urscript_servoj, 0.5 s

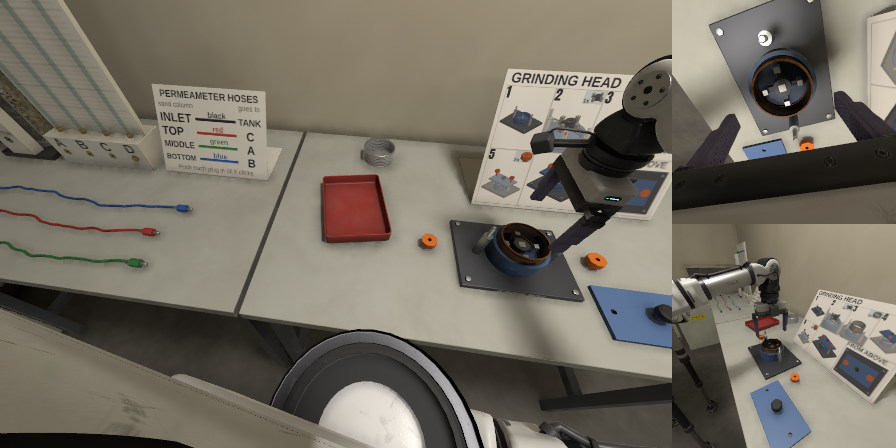R joints 87 104 -75 104 107 -101 -75, 633 -254 136, 0 0 -100, 100 9 0, 110. Torso joints 505. Base. Camera 242 22 490, 59 18 -78, 29 -96 0
servoj([1.5166, 1.8101, -1.3033, 1.8143, 1.8688, -1.7672, -1.3060])
rq_move(1)
set_torso([0.505])
set_base([0.000, 0.000, 0.0000])

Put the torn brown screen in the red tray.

servoj([1.5202, 1.7797, -1.3154, 1.8363, 1.8466, -1.7581, -1.3497])
set_base([0.000, 0.000, -0.0001])
